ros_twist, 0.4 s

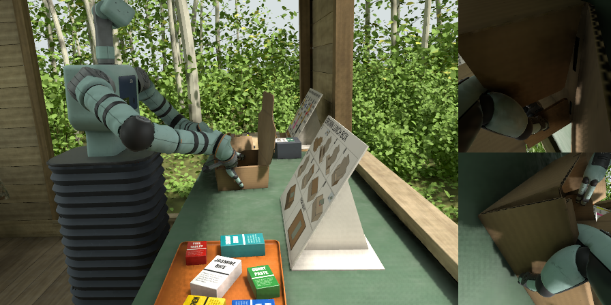R 489 -131 20, 44 -1 -90, -6 100 -4, 10, tips 12 30 104, 17 51 104, 4 55 103. L 484 127 49, 82 27 -51, -28 96 5, 0, tips 11 -34 104, 17 -42 104, 4 -44 106. Base. Camera 555 -1359 434, -8 97 -24, 100 7 -6

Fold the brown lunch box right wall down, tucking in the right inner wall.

right_twist: {linear: {x: -0.002, y: -0.001, z: -0.001}, angular: {x: 0.00, y: 0.00, z: 0.00}}
right_gripper: {position: 0.000}
right_thumb: {thumb_x: 0.000, thumb_y: 0.000, thumb_z: 0.000}
right_index: {index_x: 0.000, index_y: 0.000, index_z: 0.000}
right_middle: {middle_x: 0.000, middle_y: 0.000, middle_z: 0.000}
left_twist: {linear: {x: 0.000, y: -0.001, z: 0.000}, angular: {x: 0.00, y: 0.00, z: 0.00}}
left_gripper: {position: 0.000}
left_thumb: {thumb_x: 0.000, thumb_y: 0.000, thumb_z: 0.000}
left_index: {index_x: 0.000, index_y: 0.000, index_z: 0.000}
left_middle: {middle_x: 0.000, middle_y: 0.000, middle_z: 0.000}
cmd_vel: {linear: {x: 0.000, y: 0.000}, angular: {z: 0.000}}
